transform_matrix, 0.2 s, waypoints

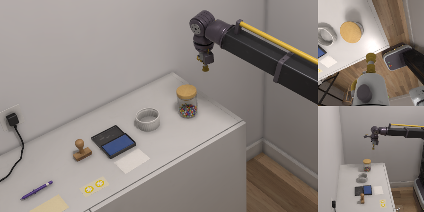R 229 -809 209, -7 -8 -99, -96 26 4, 40. Camera 1089 321 1146, -40 -69 -60, -82 57 -11
matrix: -0.255 -0.964 -0.069 0.229 -0.962 0.260 -0.085 -0.809 0.099 0.044 -0.994 0.209; gripper: 0.040

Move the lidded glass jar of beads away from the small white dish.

matrix: -0.234 -0.972 -0.013 0.258 -0.969 0.235 -0.071 -0.852 0.072 -0.004 -0.997 0.181
